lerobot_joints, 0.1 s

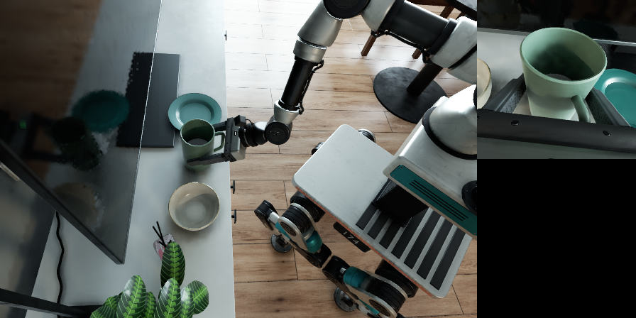R joints -6 80 26 105 -11 -55 150, 545 351 70, 67 54 -50, 63 -78 0, 97. Torso joints 31. Camera 157 693 851, 29 -44 -85, -74 -67 10
{"j1.pos": -6.0, "j2.pos": 80.2, "j3.pos": 25.6, "j4.pos": 104.6, "j5.pos": -11.0, "j6.pos": -54.6, "j7.pos": 150.3, "grip.pos": 76, "t1.pos": 31.1}

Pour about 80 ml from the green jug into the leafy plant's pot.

{"j1.pos": -5.9, "j2.pos": 79.8, "j3.pos": 25.7, "j4.pos": 105.0, "j5.pos": -10.9, "j6.pos": -54.7, "j7.pos": 150.3, "grip.pos": 68, "t1.pos": 31.1}
